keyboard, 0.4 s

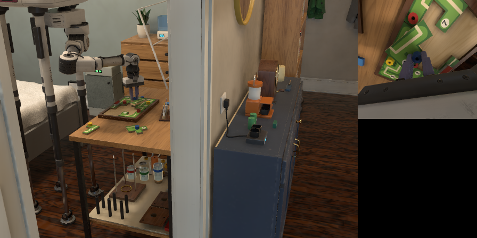R -263 757 2157, 0 100 0, -89 0 -46, 19. Base. Camera 820, -1 38 92, 100 1 0

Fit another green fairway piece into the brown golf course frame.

> a31 f2 s34 q15 x18
